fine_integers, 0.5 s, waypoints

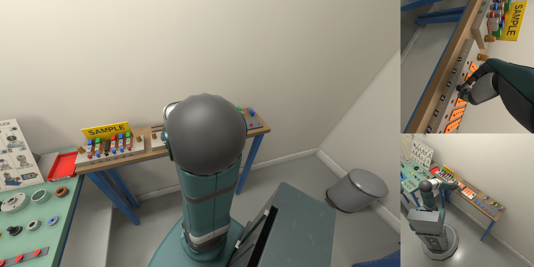R 406 -251 51, 6 -71 -70, 93 29 -21, 2, tips 15 35 124, 15 61 126, 6 44 65. Base. Head -53 44. Camera -11 108 600, 43 -57 -69, -80 -60 0
40555,-25064,5064,14062,20943,-8174,242,1523,3517,12417,1542,6077,12634,625,4442,6466,0,0,0,-9239,7677

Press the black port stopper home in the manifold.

40530,-25043,6989,14063,20953,-8144,1089,1525,2911,12414,1454,6678,12482,624,4341,6915,1,0,-4,-9232,7674
